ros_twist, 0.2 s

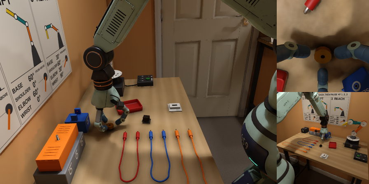R 499 -112 12, 0 0 -100, 99 15 0, 39, tips 0 -29 134, 24 14 132, -23 13 132. Base. Camera 371 509 433, 3 -90 -43, -100 0 -6

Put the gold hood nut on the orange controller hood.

twist: {linear: {x: -0.001, y: 0.005, z: -0.011}, angular: {x: 0.00, y: 0.00, z: 0.00}}
gripper: {position: 0.041}
thumb: {thumb_x: 0.000, thumb_y: 0.003, thumb_z: -0.022}
index: {index_x: 0.013, index_y: 0.004, index_z: 0.009}
middle: {middle_x: -0.011, middle_y: 0.008, middle_z: 0.009}
cmd_vel: {linear: {x: 0.000, y: 0.000}, angular: {z: 0.00}}
